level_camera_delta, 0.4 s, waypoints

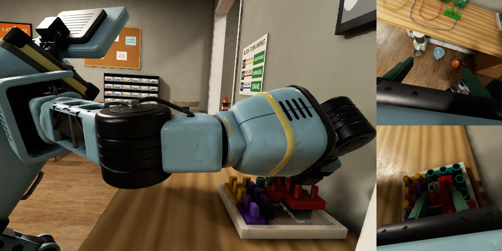R 226 193 504, -6 71 70, 100 0 9, 48. L -489 5 1056, 72 69 6, 9 0 -100, 110. Base. Camera 269, 1 16 99, 100 -6 0

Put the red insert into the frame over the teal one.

R500516501500499500490 L500500500 B500500500
